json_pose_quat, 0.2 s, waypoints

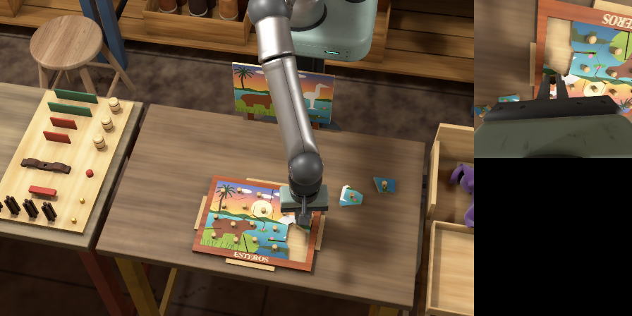R 671 124 39, 0 0 -100, 24 -97 0, 11. Base. Camera 1502 222 1480, -55 -17 -81, -22 97 -5
{"arm": {"position": [0.671, 0.124, 0.039], "rotation": [0.000, 0.992, 0.123, 0.002], "gripper": 0.011}, "base": [0.000, 0.000, 0.000]}

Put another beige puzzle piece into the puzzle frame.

{"arm": {"position": [0.671, 0.124, 0.034], "gripper": 0.009}}
